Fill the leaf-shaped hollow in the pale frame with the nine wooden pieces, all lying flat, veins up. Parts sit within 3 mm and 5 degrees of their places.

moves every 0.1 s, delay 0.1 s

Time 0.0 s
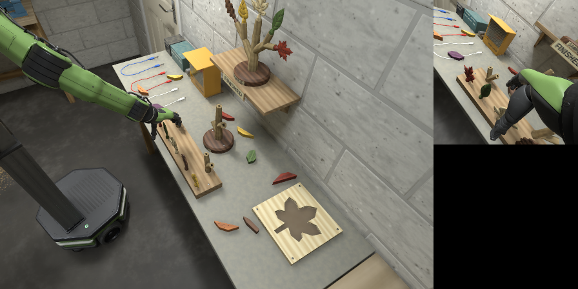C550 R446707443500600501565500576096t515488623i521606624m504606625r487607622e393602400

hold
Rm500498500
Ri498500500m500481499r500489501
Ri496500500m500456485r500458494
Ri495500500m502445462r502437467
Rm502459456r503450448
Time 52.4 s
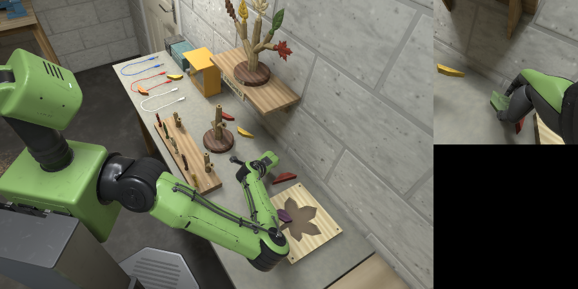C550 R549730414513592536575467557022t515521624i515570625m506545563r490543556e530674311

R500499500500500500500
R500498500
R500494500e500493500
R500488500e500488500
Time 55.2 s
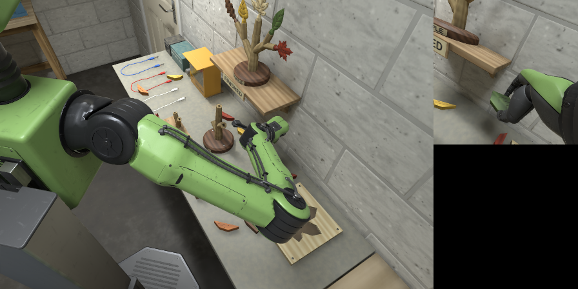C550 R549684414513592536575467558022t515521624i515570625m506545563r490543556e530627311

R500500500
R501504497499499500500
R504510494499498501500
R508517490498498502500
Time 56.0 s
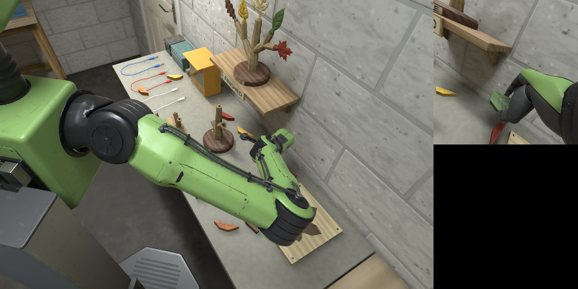C550 R554695407507594533573473563022t515521624i515570625m506545563r490543556e531625309

R517530470497496506500
R517527469498496506500
R516524467498497506500
R516521465498498506500
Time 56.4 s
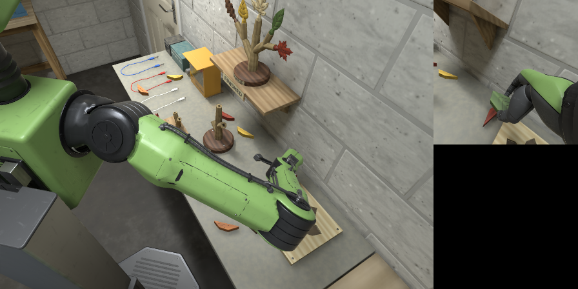C550 R561707394497596529571482568022t515521624i515570625m506545563r490543556e530623306

R516520463499498507500
R515518461499499507500
R513517459499500507500
R512515459500501507500
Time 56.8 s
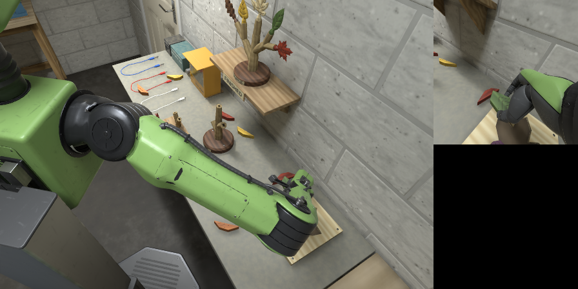C550 R566715378486595527571490570022t515521624i515570625m506545563r490543556e530622303

R512515457501502507500
R511514455501504506500
R510514455501505505500
R507513460500505504500
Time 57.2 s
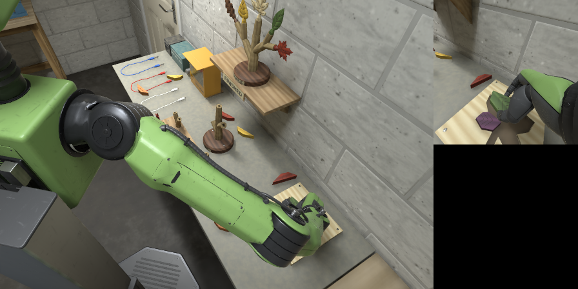C550 R570722360478593530574496567022t515521624i515570625m506545563r490543556e527624299

R504511468500504504500
R502508477500503503500
R501505484500503502500
R500502492
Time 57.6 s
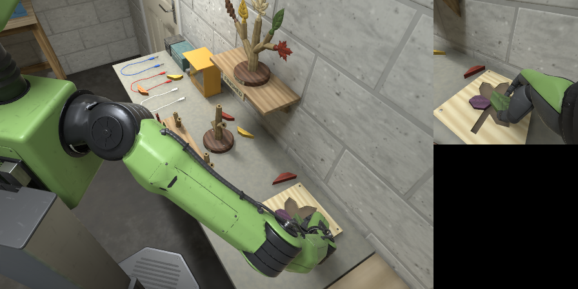C550 R572726348475592531577499563022t515521624i515570625m506545563r490543556e523628296

hold
hold
R499500500
hold
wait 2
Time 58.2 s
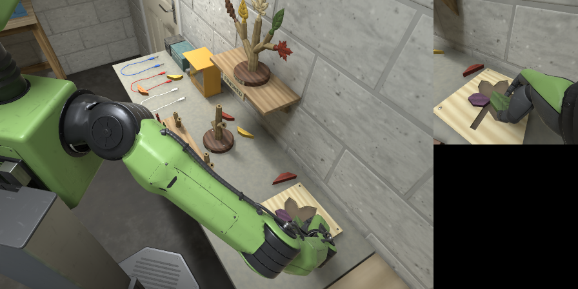C550 R571726346475591532578500562022t515521624i515570625m506545563r490543556e523628296

hold
hold
R499499500501500500500
R499499501
R498500501502500500500
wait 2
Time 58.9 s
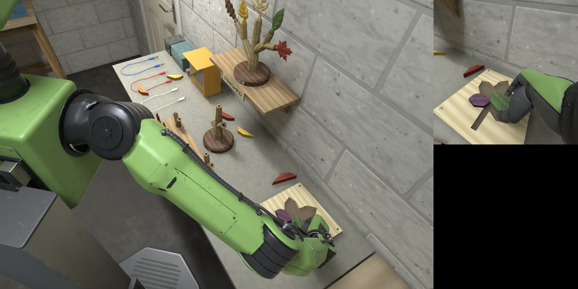C550 R571726346475591533578499563022t515521624i515570625m506545563r490543556e522629296

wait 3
R500501501
Re501502500
R500502500500500501500
R500502500
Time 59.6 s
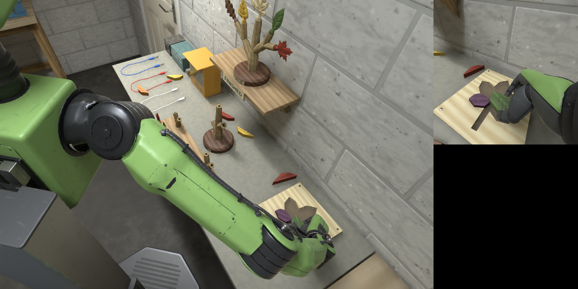C550 R571727347475591534578499562022t515521624i515570625m506545563r490543556e522630296

R500503500
R500503500
R499504500
R499504500
